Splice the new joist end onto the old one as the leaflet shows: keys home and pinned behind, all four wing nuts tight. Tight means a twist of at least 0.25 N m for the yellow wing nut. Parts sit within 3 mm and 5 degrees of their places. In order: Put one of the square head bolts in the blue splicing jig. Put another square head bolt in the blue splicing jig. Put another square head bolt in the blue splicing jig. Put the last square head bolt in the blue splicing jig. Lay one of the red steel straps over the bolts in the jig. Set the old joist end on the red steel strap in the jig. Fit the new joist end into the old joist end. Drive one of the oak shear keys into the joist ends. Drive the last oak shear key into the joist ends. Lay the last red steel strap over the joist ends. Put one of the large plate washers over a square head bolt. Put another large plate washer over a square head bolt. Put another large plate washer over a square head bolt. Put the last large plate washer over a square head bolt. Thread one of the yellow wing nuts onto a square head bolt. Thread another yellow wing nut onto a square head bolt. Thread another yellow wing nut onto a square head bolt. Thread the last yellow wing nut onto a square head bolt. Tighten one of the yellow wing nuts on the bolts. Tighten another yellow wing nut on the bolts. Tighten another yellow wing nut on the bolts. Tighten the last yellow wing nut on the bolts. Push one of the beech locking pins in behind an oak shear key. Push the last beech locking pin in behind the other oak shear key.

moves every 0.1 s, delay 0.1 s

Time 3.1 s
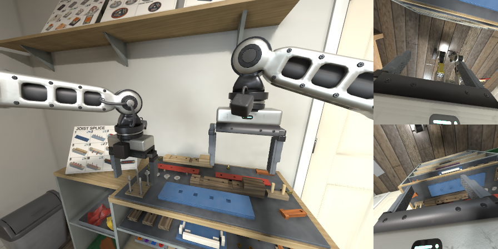C514 R528539309500600500404500529110e582511270 L462559326500600500596500472110e404496283 E516513

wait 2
L500500500500499499500
L501499499499497497500
L501499498499496494500e495500495
L502498498499494492500
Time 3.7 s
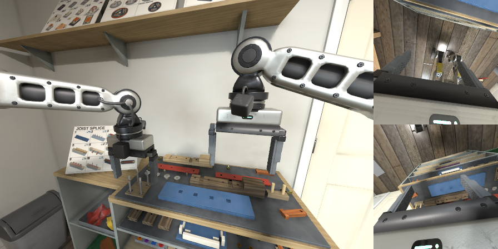C514 R528539309500600500404500529110e582511270 L462558325503600499597497474110e403496283 E516513

L503497498499492490500e491501490
L504497498498490488500e490501488
L505495498497488486500e487503487
L506492498497487483500e485505486
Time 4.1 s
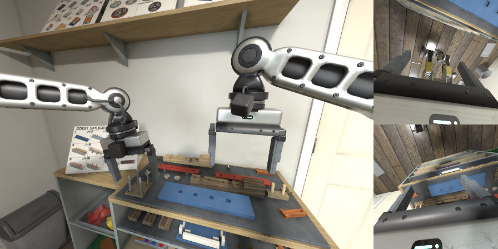C514 R528539309500600500404500529110e582511270 L463557324519598498597481487110e399497279 E516513

L507490500497485481500e483507484
L509488501496483478500e482509484
L510485503495482476500e481512483
L509480505494481474500e481514483
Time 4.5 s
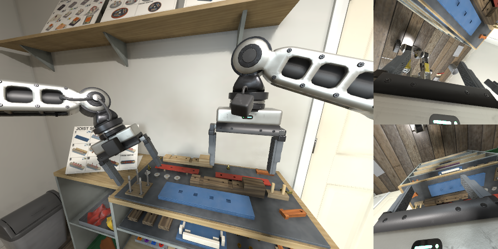C514 R528539309500600500404500529110e582511270 L467553324548588501587452511110e392500272 E516513

L509477508493480472500e481517483
L508474511491478469500e481520484
L505471513490477467500e481523484
L501469516488477466500e483525487
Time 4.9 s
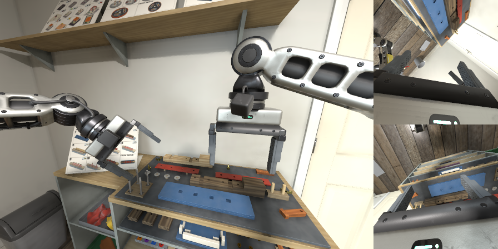C514 R528539309500600500404500529110e582511270 L470542328579560512551425541110e384507265 E516513

L498469519485478465500e484528490
L495471523483478464500e486531494
L492475524480479464500e488532496
L490481525477481464500
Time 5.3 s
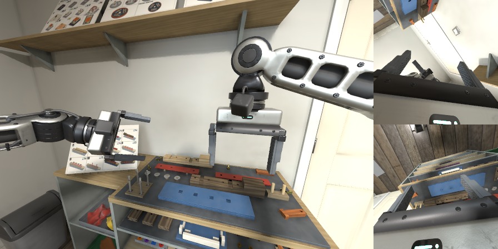C514 R528539309500600500404500529110e582511270 L469529337593519533491427568110e377518260 E516513

L489488527474482465500
L492496527471484466500
L497506526468487468500
L504516523466490471500
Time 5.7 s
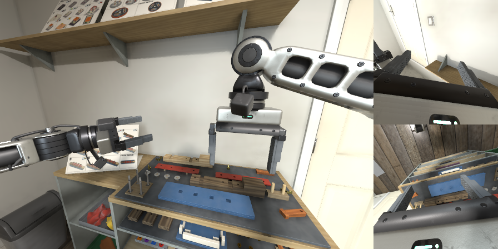C514 R528539309500600500404500529110e582511270 L465525348584491554445476580110e374532262 E516513

L511524519464492475500
L518530514462494479500e507524522
L521535510461495482500e509519523
L523538505460495486500e510511523
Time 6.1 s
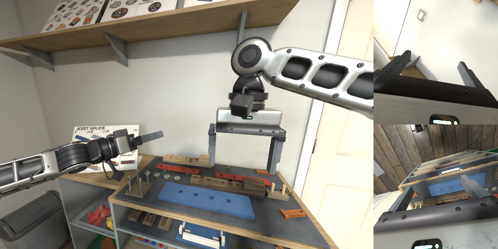C514 R528539309500600500404500529110e582512270 L471537356574497567439540569110e376545270 E516513

L520538502461494490500e509502521
L516538498462494493500e509497519
L510537495463492495500e508495516
L504535492463490497500e508493515
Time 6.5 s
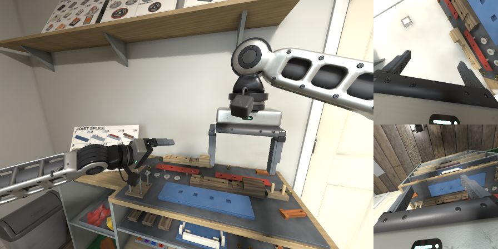C514 R528539309500600500404500529110e583511270 L479553356569527567444578527110e381547279 E516513

L500532489465488500500e507490513
Re501499499 L496530486467488502500e507489511
Re500500499 L494527483469487503500e507487510
L491524481471487505500e506487508
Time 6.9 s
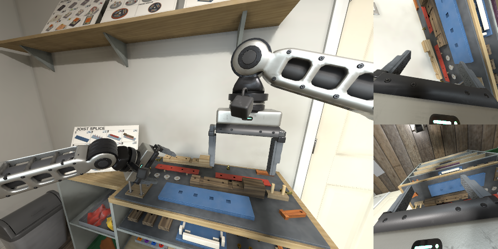C514 R528539309500600500404500529110e583511270 L478567351558559556443579476110e384543284 E516513

L488520479473487507500e506484507
L486517477475487508500e505486506
L484514476478486508500e506487505
L483511477480486509500e505486504
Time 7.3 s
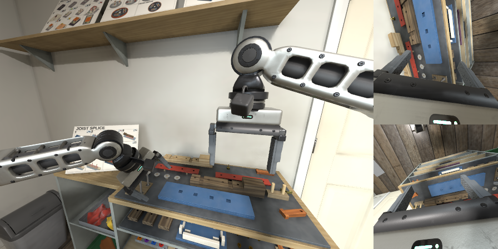C514 R528539309500600500404500529110e582511270 L473575341541583538446556437110e386537287 E516513

L482507477481487510500e505483503
L481504478483488510500e503485501
L481502479485489510500e502487500
L482500481487490509500e503488500
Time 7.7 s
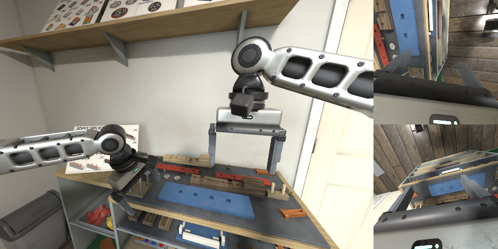C514 R528539309500600500404500529110e582511270 L465578332523595521454529416110e388530288 E516513

L483498482489490509500e503489500
L485497484491491508500e503491500
L487497486492492507500e502491499
L488497489493494506500e502492499
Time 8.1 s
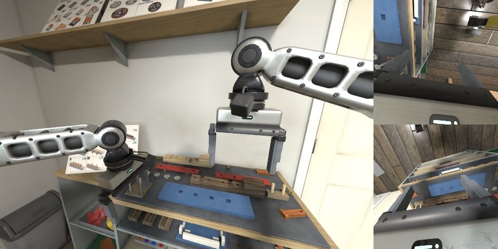C514 R528539309500600500404500529110e582511270 L458577324508599508464510407110e389526288 E516513

L490497491495495506500e501493499
L493498493496496504500e502495500
L496498495497497503500e501496500
L497499498
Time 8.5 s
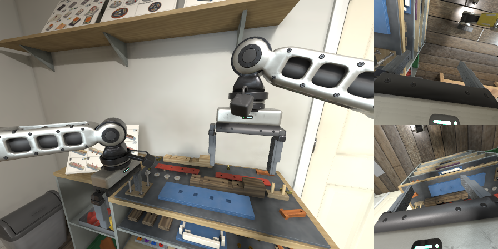C514 R528539309500600500404500529110e582511270 L454576321501600501471501404110e389523287 E516513

hold
L500500500
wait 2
E498504
E488524
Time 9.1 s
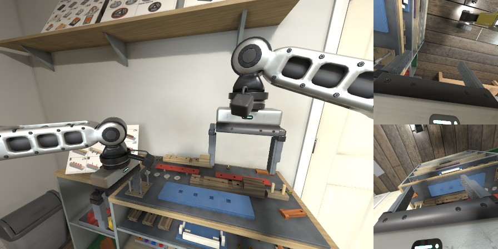C514 R528539309500600500404500529110e582511270 L454575320500600500472500404110e389523287 E516513

E472555
E457586
E448603
E450599
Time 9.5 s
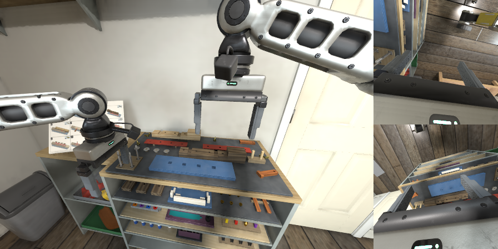C527 R518533313500600500401500517110e576505281 L442569315500600500483500401110e383516274 E509527

E462574
hold
hold
hold
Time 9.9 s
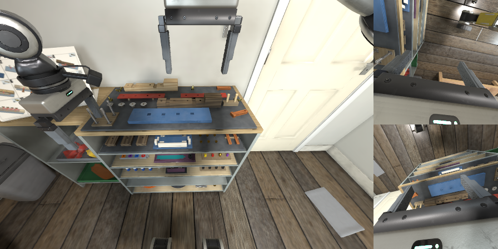C545 R504525318500600500400500501110e566497295 L429562308500600500499500400110e376509259 E500544

hold
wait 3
B501500503
B505500514
B511500528
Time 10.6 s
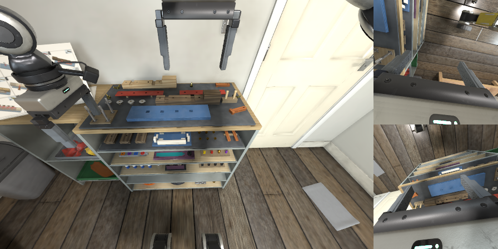C545 R503525318500600500400500501110e566497296 L428561308500600500499500400110e376509258 E500545

L499501500 B516501543
B521501555
R498500500 B524501564
L499500500 B527501570
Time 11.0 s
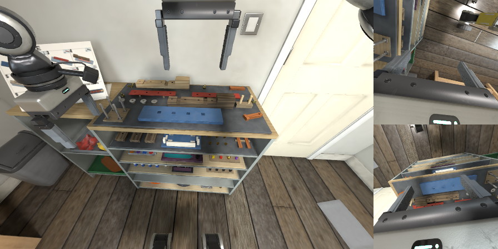C545 R503525318500600500400500501110e566497296 L428562308500600500499500400110e376509258 E500545

B528502573
B527502573
B525502569
B523502562
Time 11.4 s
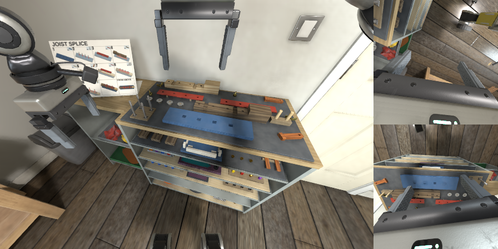C546 R503525318500600500400500501110e566497296 L428562307500600500499500400110e376509258 E500545

B520501552
B515500540
B510500526
B505500511
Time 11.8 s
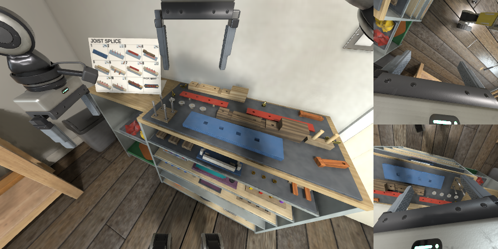C546 R503525318500600500400500501110e566497295 L428562307500600500499500400110e376509257 E500545

R501500500 L501500500 B504500495
R502500500 B509500478
L502500501 B518500462
B525499448
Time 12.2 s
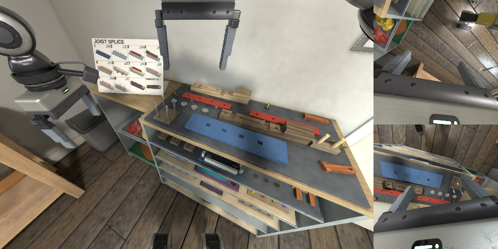C545 R503525318500600500400500501110e566497296 L428561308500600500499500400110e376509259 E500545

R501501502 L501501503 B530498438
L501500501 B532498432
B533498431
B531498435
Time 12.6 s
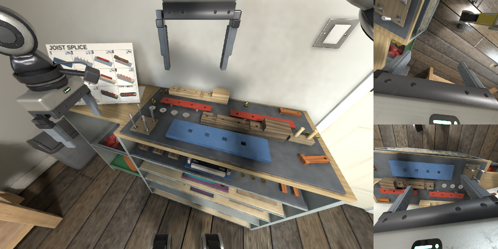C545 R503525318500600500400500501110e566497296 L429562308500600500499500400110e376509259 E500545

B528498442
B522499453
B515500468
B507500484
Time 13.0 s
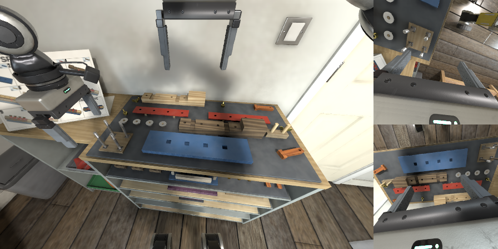C546 R503525318500600500400500501110e566497295 L429562308500600500499500400110e376508258 E500545

R498499498 L498499498
hold
hold
hold
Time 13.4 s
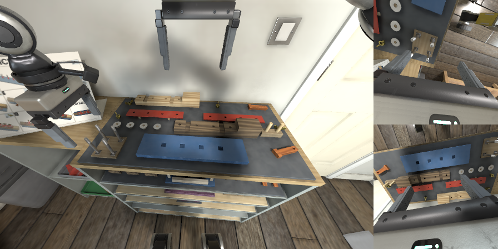C545 R503525318500600500400500501110e566497296 L428561308500600500499500400110e376509258 E500545

hold
hold
R505492503500504500500e503492495 L502503510500501500500
R513488507500510500500e508484490 L504508522500503500460
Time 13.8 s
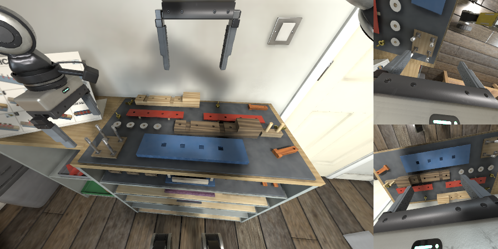C545 R503525318500600500400500501110e566497296 L428561308500600500499500400110e376509258 E500545

R527499515500520500500e521484486 L506518533500504500460
R539516521500530500460e532489485 L506526538500505500460
R545527523500535500500e535500488 L505527532500504500460
R544531522500536500500e533509492 L503522522501503500465
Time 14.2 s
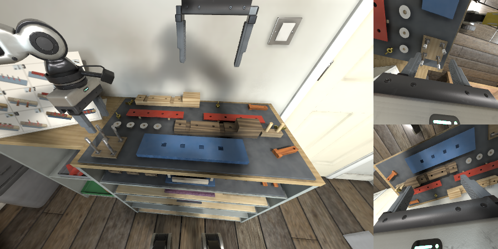C545 R514525324500600500404500529101e574491291 L431568320500600500494500400065e382507268 E500545

R545531520500536500500 L501512511
R548531520500536500500
R550532521500536500500
R549532522500536500500
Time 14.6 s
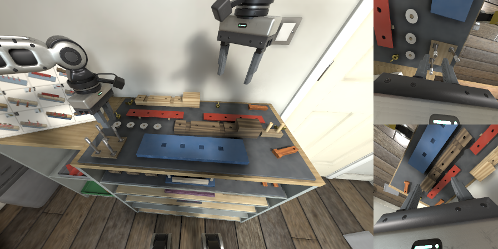C546 R534539333500600500433500574070e588496287 L431574326500600500491500400030e384509273 E500545

R548531523500536500500e519513493 L500500500
R546531523500535500500
R541531521501532499500
R534532517500527499500
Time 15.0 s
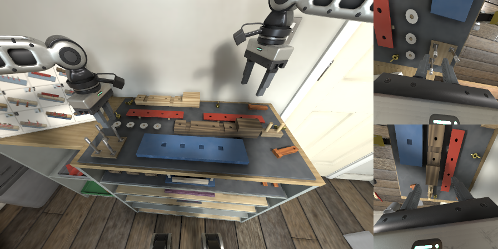C546 R554552342499600499480500598070e597503284 L431574326500600500491500400030e384509272 E500545

R520528509500517500500
R508522503
R501512500501501500500
hold
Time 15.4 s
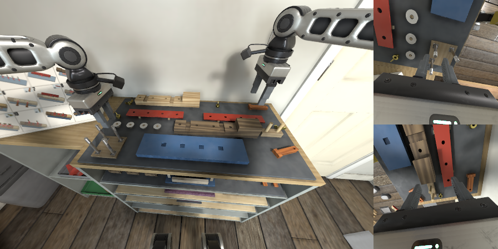C546 R564564347499600499507501600070e600509284 L431574326500600500491500400030e384508272 E500545

hold
hold
hold
L499507501
L499515501
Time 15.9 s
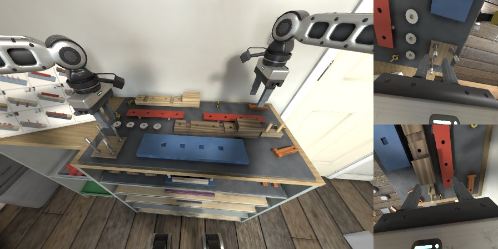C546 R564565347500600500508500600070e600509284 L431574326500600501491501400030e384509272 E500545

L499519501499499500500
L500520500
L499519500
L499517500
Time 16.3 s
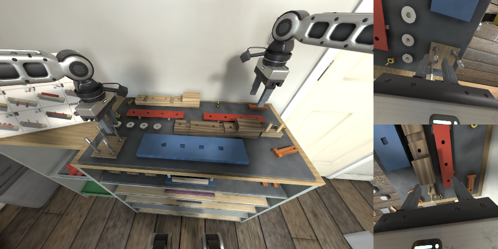C546 R564565347500600500508500600070e600509284 L431582326500600499492499400030e384511274 E500545

L499510500
hold
hold
L500499500501500500470
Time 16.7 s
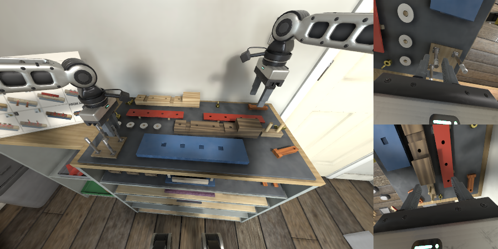C546 R564565347500600500508500600070e600509284 L431586327500600500492500400030e384513275 E500545

hold
L500500500500500500500
hold
hold
hold
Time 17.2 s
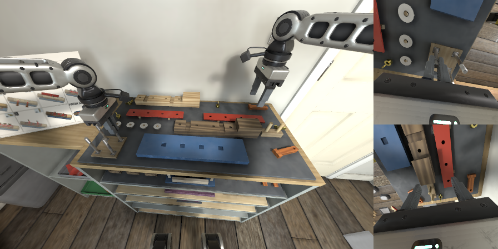C546 R564565347500600500508500600070e600509284 L431586327500600500492500400009e384513274 E500545

L501492500
L502484500e502490499
L502481501e501490498
L501484500
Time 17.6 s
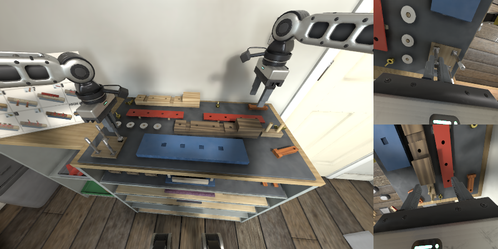C546 R564565347500600500508500600070e600509284 L431582327500600500492500400009e384512274 E500545

L500491500
hold
L500499500
hold
L501498500
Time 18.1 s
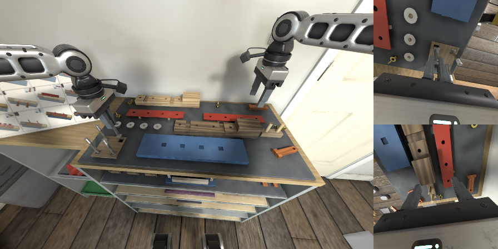C546 R564565347500600500508500600070e600509284 L431578327500600500492500400009e384510274 E500545

L505490500
L514482499
R500500500 L533482496501500499500
L551489493501500498500e522486519
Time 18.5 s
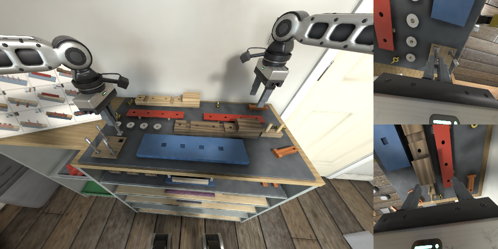C546 R564565347500600500508500600070e600509284 L436573326500600500492500400009e386508274 E500545

L563497492502501498500e530485525
L567501491502501498500e535489528
L567502491502500498500e539492528
L565501491502500497500e542492526
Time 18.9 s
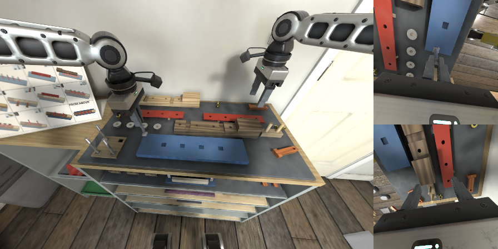C546 R564565347500600500508500600070e600509284 L463572322502600503492503400009e398503284 E500545

L564500490502500497500e544493523
L565500489502500497500e548494520
L567501491e553496518
L568502493501500497500e557500516
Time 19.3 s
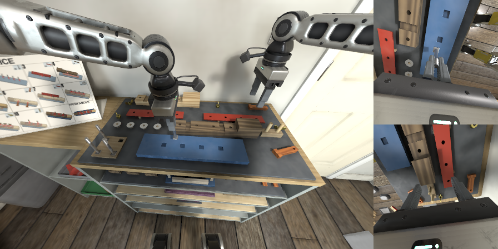C546 R564565347500600500508500600070e600509284 L491572318506600506492506401009e417499294 E500545

L567502494502501497500e557502511
L564502495503501497500e555505507
L557504495e550507503
L547508496502500498500e542509501
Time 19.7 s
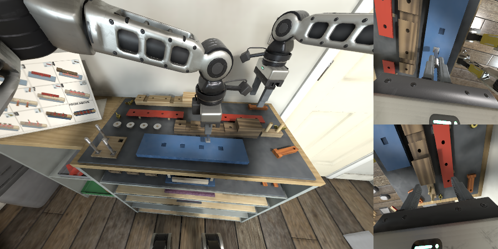C546 R564565347500600500508500600070e600509284 L519574315509599508491509401009e442500299 E500545

L528513497e526508500
L511516499
L502511501
hold
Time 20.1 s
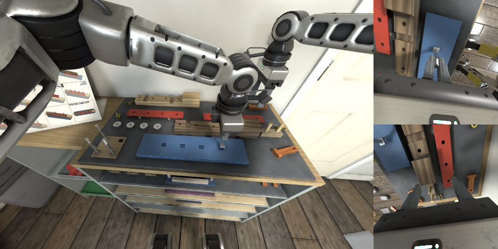C546 R564565347500600500508500600070e600509284 L529579313510599509491510401009e455504299 E500545

hold
L499500500
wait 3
L499503499
L498507499500499500500
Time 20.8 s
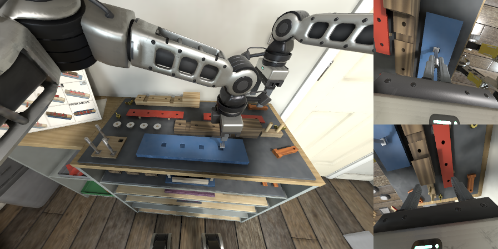C546 R564565347500600500508500600070e600509284 L529579314510599509491510401009e455504300 E500545

L497507499
L497505498
L497502498499500500500
L496503497
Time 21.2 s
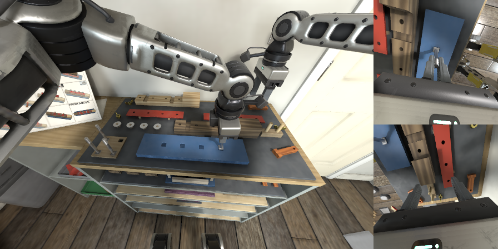C546 R564565347500600500508500600070e600509284 L528582313510599510492510401009e454505300 E500545

L498504500498500503500
L500504501496500506500
L502504503494500508500
L503504504493500509500
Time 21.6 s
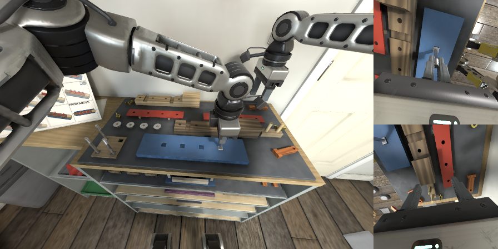C545 R564565347500600500508500600070e600509284 L528583313508599507492507401009e455507300 E500545

L502503503
L500502502499500503500
L499502501
hold
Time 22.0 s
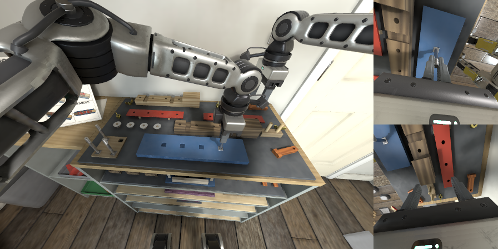C545 R564565347500600500508500600070e600509284 L529583314500600500492500400009e461510300 E500545

L499502501500500500521
hold
hold
hold
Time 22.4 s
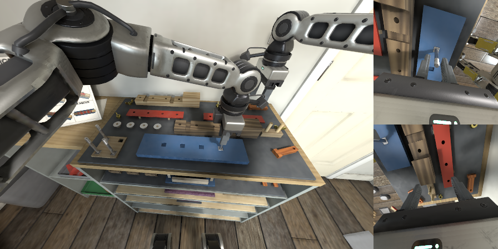C546 R564565347500600500508500600070e600509284 L529584315500600500492500400030e461510300 E500545

hold
hold
L500487500
L499473500
